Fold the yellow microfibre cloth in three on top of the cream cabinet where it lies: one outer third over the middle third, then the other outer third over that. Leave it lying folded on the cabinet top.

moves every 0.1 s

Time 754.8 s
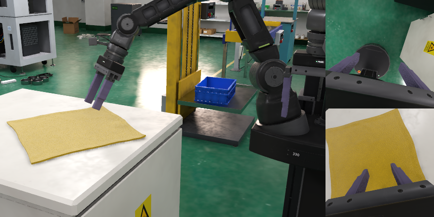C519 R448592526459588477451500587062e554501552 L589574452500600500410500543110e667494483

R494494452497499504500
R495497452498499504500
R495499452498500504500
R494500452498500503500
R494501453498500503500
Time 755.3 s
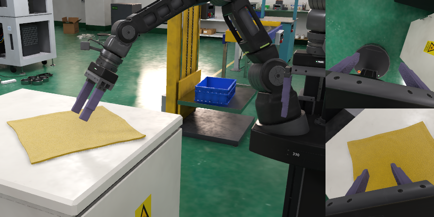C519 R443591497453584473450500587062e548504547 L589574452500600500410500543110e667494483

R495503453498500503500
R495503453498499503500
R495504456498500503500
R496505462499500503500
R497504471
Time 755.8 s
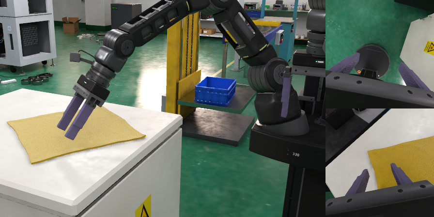C519 R439594472449581471450500586062e540509537 L589574452500600500410500543110e667494483

R499502485499500501500
R501500496499500501500
hold
hold
hold
hold
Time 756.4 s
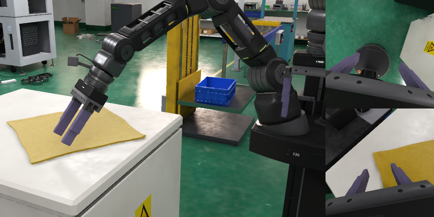C519 R439595468448580470450500586062e539511534 L589574452500600500410500543110e667494483

R500508502499500500474
R500517504499499501500
R501519503
R502515501
R502510500
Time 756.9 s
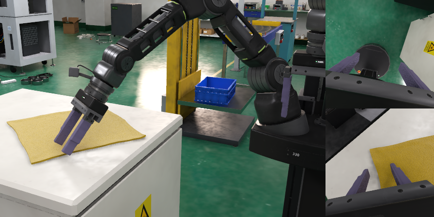C519 R439603469448579469449500586055e537512534 L589574452500600500410500543110e667494483

R501505500
hold
R502501501
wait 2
R502501500500500499490
R502501500500500499490
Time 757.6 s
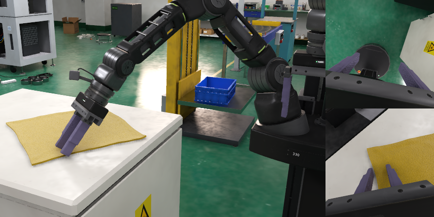C519 R438604468448579469449500586036e537513533 L589574452500600500410500543110e667494483

R502502501500500500464
hold
hold
R502502500500500499500
hold
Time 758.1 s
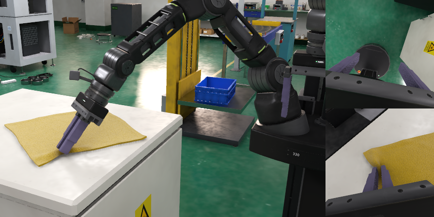C519 R438604469447579469449500586008e537513533 L589574452500600500410500543110e667494483

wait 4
R502502500
hold
hold
R501495503494500495500
R499490505488500491500
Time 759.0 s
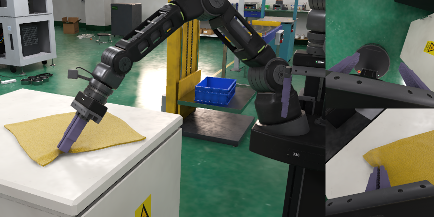C519 R438603469450580467449504586004e536513535 L589574451500600500410500543110e667494483

R497486507485500490500
R496483509484500490500
R491481515484500490500
R487480521485499491500
R484480526486499492500
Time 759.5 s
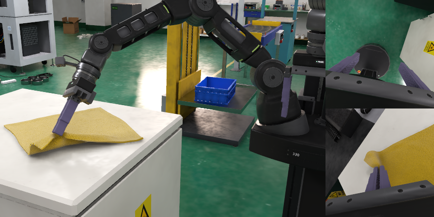C519 R433594477465574443454539580004e532518549 L589574452500600500410500543110e667494483

R482482529487500492500
R482490531489500493500
R482500532491500495500
R482509530492500496500
R483515528493500496500
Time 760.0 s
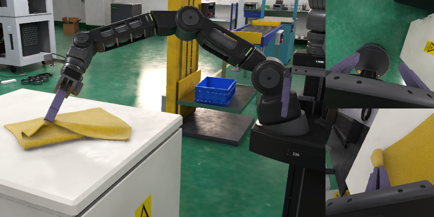C519 R423594494473567431459557571004e524531557 L589574452500600500410500543110e667494483

R487517523495500498500
R491516516497500499500
R496509508
hold
R502499501
